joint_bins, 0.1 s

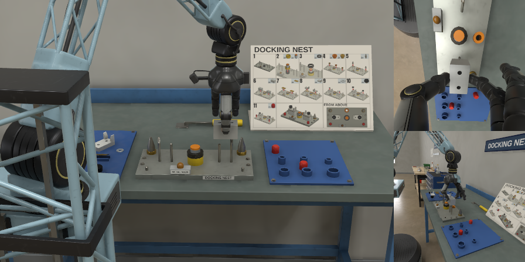R joints 19 23 -18 112 10 46 -49, 549 -333 137, 1 0 -100, 100 10 1, 33, tips 0 -30 175, 30 94 177, 0 27 177, -30 94 176. Torso joints 478. Base. Camera -911 -462 750, 91 13 -40, 14 -99 -1

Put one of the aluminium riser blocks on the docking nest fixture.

128 128 128 129 128 127 128 30 128 128 128 128 128 128 128 128 128 128 128 128 128 128 128 128
